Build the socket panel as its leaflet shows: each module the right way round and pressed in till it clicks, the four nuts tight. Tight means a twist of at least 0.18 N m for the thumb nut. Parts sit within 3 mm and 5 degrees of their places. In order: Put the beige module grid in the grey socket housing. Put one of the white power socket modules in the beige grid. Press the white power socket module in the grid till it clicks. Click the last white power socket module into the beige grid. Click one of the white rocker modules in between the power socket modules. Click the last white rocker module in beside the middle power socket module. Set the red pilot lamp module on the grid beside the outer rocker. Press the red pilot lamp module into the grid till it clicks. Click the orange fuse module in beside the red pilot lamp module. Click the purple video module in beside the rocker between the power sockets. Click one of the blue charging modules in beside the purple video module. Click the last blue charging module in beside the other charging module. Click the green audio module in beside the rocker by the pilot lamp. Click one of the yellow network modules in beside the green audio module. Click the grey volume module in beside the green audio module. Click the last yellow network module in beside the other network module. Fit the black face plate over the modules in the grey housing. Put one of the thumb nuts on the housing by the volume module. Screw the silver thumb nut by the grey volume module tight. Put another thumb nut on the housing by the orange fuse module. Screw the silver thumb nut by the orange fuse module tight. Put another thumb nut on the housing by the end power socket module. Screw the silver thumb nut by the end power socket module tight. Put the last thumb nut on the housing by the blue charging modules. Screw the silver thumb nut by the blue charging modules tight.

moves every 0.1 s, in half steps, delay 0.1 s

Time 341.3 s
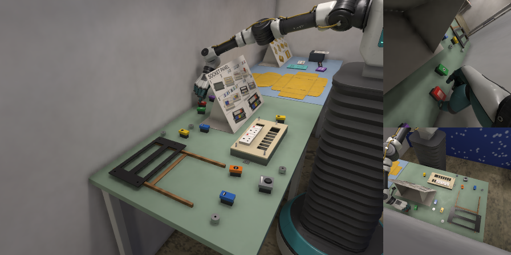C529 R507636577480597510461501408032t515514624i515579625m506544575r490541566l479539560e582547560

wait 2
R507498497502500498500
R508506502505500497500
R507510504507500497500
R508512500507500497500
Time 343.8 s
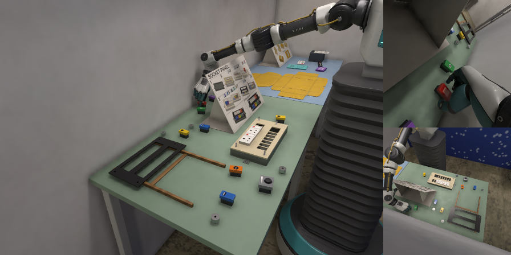C529 R507642578483597516461508408032t515514624i515579625m506544575r490541566l479539560e580554555

Rt500506500i500495500
hold
Ri500495500
Rt500504500i500495500
Rt500504500i500495500
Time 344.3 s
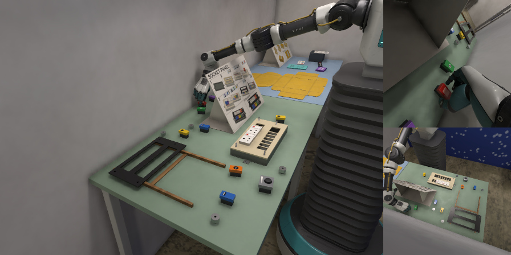C529 R507642578483597516461508408024t515520624i515574625m506544575r490541566l479539560e580554555

Ri500495500
Rt500504500i500495500
Rt500504500i500495500
Rt500504500i500495500
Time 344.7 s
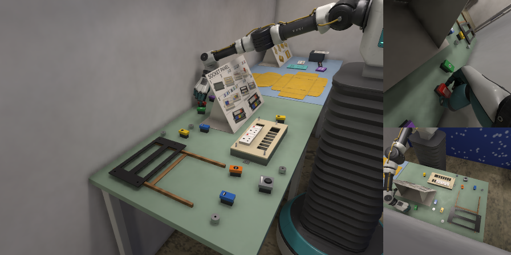C529 R507642578483597516461508408017t515524624i515568626m506544575r490541566l479539560e580554555

Rt500504500i500495500
Rt499504500i500494500
Rt500504499i500495499m500500499l500500499
Rt501512497i502488496m500500497r500500497l500500498
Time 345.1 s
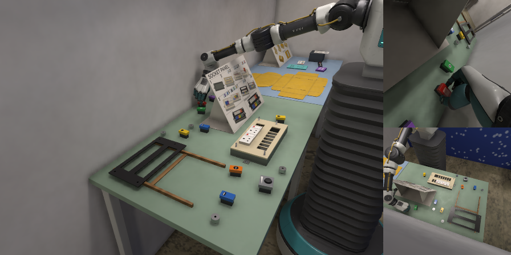C529 R507642578483597516461508408012t515527625i515564626m506544575r490541566l479539560e580554555

Rt502520494i503481493l501500497
Rt502522493i503480492m500500497r500500497
Rt502523493i503479493m500500497r500500497l501501497
Rm500500497r500500497
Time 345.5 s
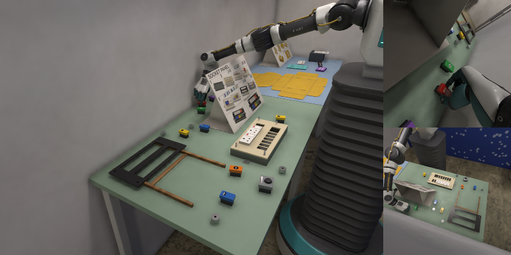C529 R507642578483597516461508408010t515528624i515562625m506544571r490541563l479539557e580554555

Rm500500497r500500497l500500498
Rt503522493i504479492m500500497r500500497l500500498
hold
Rm500500497r500501497l500501498
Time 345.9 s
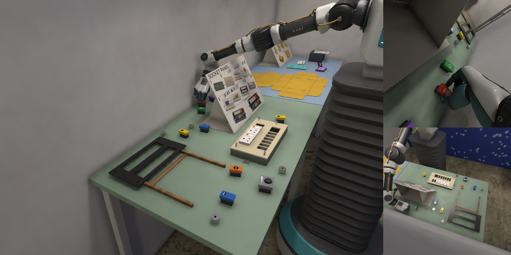C529 R507642578483597516461508408010t515528624i516563626m506544568r490540560l479540554e580554555

R508488493e499498496
R508476492m500500497r500501498l500501498e499486496
R508458492e499468496
R510442492e500454498
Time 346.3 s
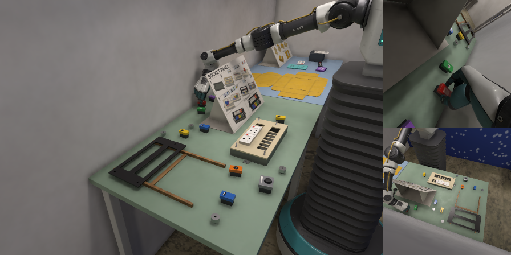C529 R507640578483597516461508408010t515528624i517562626m506544564r490541557l479541552e580553555

R511438494t504522493m500501499r500501499l500501499e500450498
R510442492e497454493
R510454492e496464489
hold
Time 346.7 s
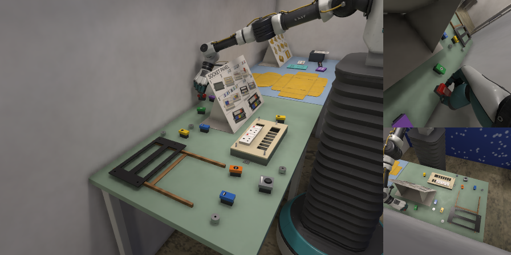C529 R507629579483597516461508408010t515528624i517562626m506545563r490542556l478542551e580544555

R510490492
hold
hold
hold
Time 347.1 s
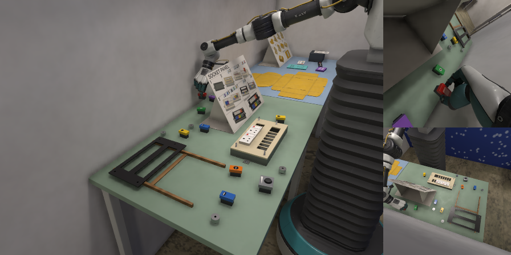C529 R507629578483597516461508408011t515528624i517562626m506545563r490542556l478542551e580541554

hold
R506492489502496500500
R505492487504492501500
R504494482503488503500
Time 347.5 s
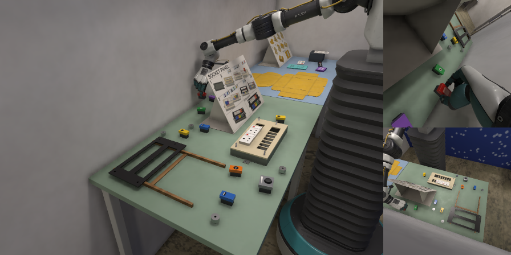C529 R507628578483597516463509408011t515528624i517562626m506545563r490542556l478542551e580541554

R504496480505486503500e506500510
R505496477505484503500
R504496474507480504500t504522493r499501500
R502496472509476504500
